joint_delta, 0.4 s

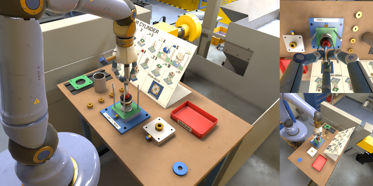R joints 3 6 13 110 -1 64 -44, 433 61 186, 0 0 -100, 58 81 0, 8, tips 0 -13 146, 10 6 145, -10 6 144. Torso joints 503. Base. Camera 1 -407 646, 57 52 -64, 69 -72 3

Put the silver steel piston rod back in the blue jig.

R500499500504500496500492t500513492i485490490m513492492
